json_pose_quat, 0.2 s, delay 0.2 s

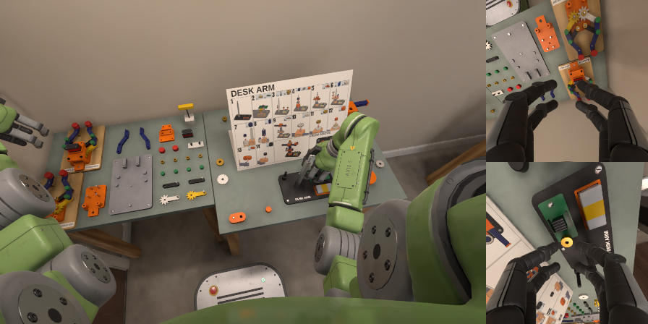R 423 -307 63, 10 24 -97, -93 37 0, 25, tips 18 -20 147, 18 21 147, -18 20 146, -18 -20 147. L 577 485 254, 16 -6 -99, 34 94 0, 30, tips 18 23 147, 18 -23 146, -18 -22 146, -18 23 147. Base. Camera 98 -12 786, 48 -9 -87, -19 -98 0
{"right": {"position": [0.423, -0.307, 0.063], "rotation": [0.109, -0.558, 0.819, 0.074], "gripper": 0.025, "thumb": [0.018, -0.020, 0.147], "index": [0.018, 0.021, 0.147], "middle": [-0.018, 0.020, 0.146], "ring": [-0.018, -0.020, 0.147]}, "left": {"position": [0.577, 0.485, 0.254], "rotation": [0.082, 0.173, 0.981, -0.014], "gripper": 0.030, "thumb": [0.018, 0.023, 0.147], "index": [0.018, -0.023, 0.146], "middle": [-0.018, -0.022, 0.146], "ring": [-0.018, 0.023, 0.147]}, "base": [0.000, 0.000, 0.000]}

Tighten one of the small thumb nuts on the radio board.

{"right": {"position": [0.423, -0.307, 0.069], "rotation": [0.109, -0.558, 0.819, 0.076]}, "left": {"gripper": 0.031, "index": [0.018, -0.024, 0.147], "ring": [-0.018, 0.022, 0.146]}}
